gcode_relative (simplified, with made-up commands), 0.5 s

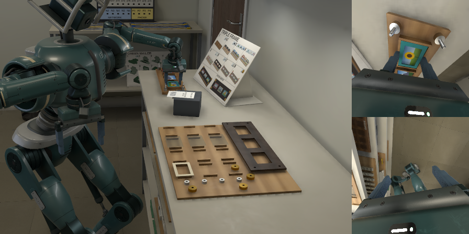R 320 -273 939, 0 0 -100, -44 -90 0, 110. L 84 632 837, -17 22 -96, -79 -62 0, 56. Base. Camera 1120 -1107 1513, -46 80 -39, 86 51 3

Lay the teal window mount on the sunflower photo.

T2 G91 G1 X0.0 Y0.0 Z-1.4 A0.0 B0.0 C0.0 S71.1
